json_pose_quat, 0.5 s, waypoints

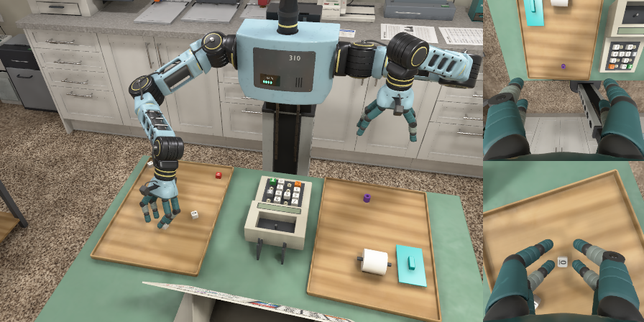R 582 -286 55, 43 -13 -89, -29 -96 0, 28, tips 19 -22 131, 19 22 131, -19 22 131, -19 -22 131. L 357 313 300, 0 0 -100, 0 -100 0, 112, tips 19 66 131, 19 -66 131, -19 -66 131, -19 66 131. Base. Camera 1225 159 909, -73 -20 -66, -24 97 -4
{"right": {"position": [0.582, -0.286, 0.055], "rotation": [0.033, 0.962, -0.141, 0.230], "gripper": 0.028, "thumb": [0.019, -0.022, 0.131], "index": [0.019, 0.022, 0.131], "middle": [-0.019, 0.022, 0.131], "ring": [-0.019, -0.022, 0.131]}, "left": {"position": [0.357, 0.313, 0.300], "rotation": [0.001, 1.000, 0.000, -0.001], "gripper": 0.112, "thumb": [0.019, 0.066, 0.131], "index": [0.019, -0.066, 0.131], "middle": [-0.019, -0.066, 0.131], "ring": [-0.019, 0.066, 0.131]}, "base": [0.000, 0.000, 0.000]}

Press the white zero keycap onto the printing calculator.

{"right": {"position": [0.583, -0.284, 0.036], "rotation": [0.037, 0.961, -0.151, 0.230], "thumb": [0.019, -0.022, 0.132], "index": [0.019, 0.022, 0.132]}}
